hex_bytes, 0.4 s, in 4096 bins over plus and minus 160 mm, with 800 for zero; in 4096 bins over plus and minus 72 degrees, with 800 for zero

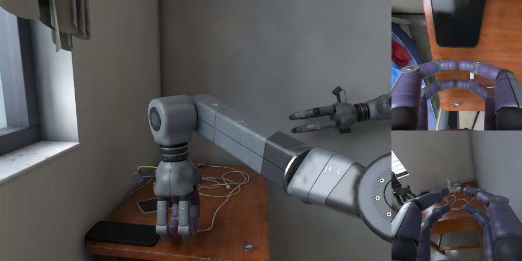R 323 206 1056, -98 18 9, 13 27 95, 29, tips 22 -25 176, 22 24 176, -22 24 176, -22 -24 176. L -30 379 658, 8 100 -1, 19 0 98, 0, tips 22 11 153, 22 -8 152, -22 -9 153, -22 8 153. Camera 1132, 0 21 98, 100 0 0

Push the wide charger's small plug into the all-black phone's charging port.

800800800800800800CD58008008008008008008008008008008008007538A676E7FF7F3775D9080083F80E8007B280E8007AB815800852815
